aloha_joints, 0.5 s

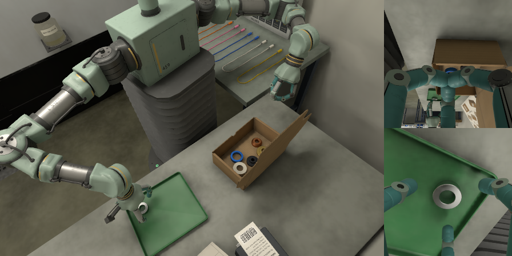R joints 92 83 -118 121 -127 80 36, 329 -432 44, 0 0 -100, -95 31 0, 85, tips 0 -51 146, 44 25 147, -44 25 147. L joints 65 61 -65 114 -108 90 52, 430 220 149, 0 -47 -88, 87 44 -23, 0, tips 0 7 132, 6 -3 133, -5 -3 133. Torso joints 361. Base. Camera 719 -405 869, -49 34 -80, 68 72 -12
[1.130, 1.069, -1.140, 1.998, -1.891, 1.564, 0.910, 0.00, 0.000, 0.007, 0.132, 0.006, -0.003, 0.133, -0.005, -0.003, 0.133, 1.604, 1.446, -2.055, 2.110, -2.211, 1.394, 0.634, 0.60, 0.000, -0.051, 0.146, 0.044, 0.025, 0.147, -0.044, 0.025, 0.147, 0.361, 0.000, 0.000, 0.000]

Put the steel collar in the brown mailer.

[1.130, 1.070, -1.139, 1.999, -1.891, 1.564, 0.910, 0.00, 0.000, -0.002, 0.125, -0.008, 0.004, 0.122, 0.009, 0.005, 0.122, 1.513, 1.404, -2.075, 2.070, -2.231, 1.276, 0.708, 0.40, 0.000, -0.036, 0.138, 0.031, 0.018, 0.137, -0.030, 0.018, 0.136, 0.361, 0.000, 0.000, 0.000]
